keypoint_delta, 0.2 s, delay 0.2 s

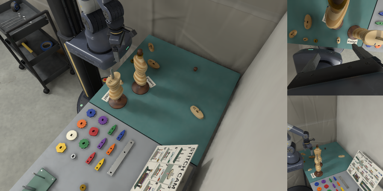R -111 741 720, 4 100 -2, -16 -1 -99, 108. Base. Camera 986, 1 85 53, 100 -1 0

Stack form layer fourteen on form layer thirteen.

R541526574465498509571501514 B500500500
